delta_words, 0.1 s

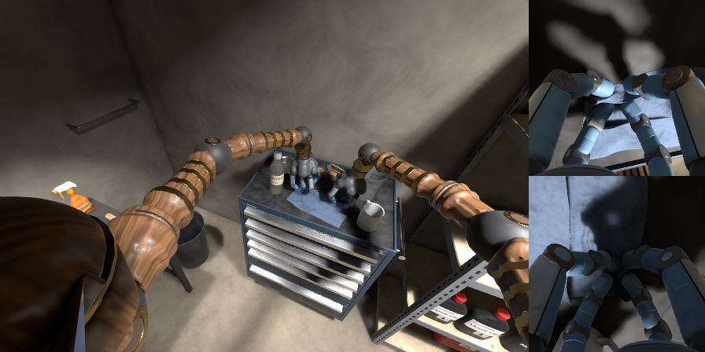R 341 720 658, -15 98 9, 96 12 25, 25, tips 0 -24 178, 23 0 179, 3 21 176, -20 -1 176. L 199 723 742, 15 98 -8, 95 -12 29, 23, tips 0 24 176, 19 0 174, 0 -19 174, -21 0 175. Camera 1698, 0 66 76, 100 0 0

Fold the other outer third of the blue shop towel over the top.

R right 1 down 5 near 4 tipaway 0 close 16t500509496i486500493m497491496r508501497 L left 3 down 2 near 1 tipaway 0 open 2t500496502i501500505m500498505r501500504
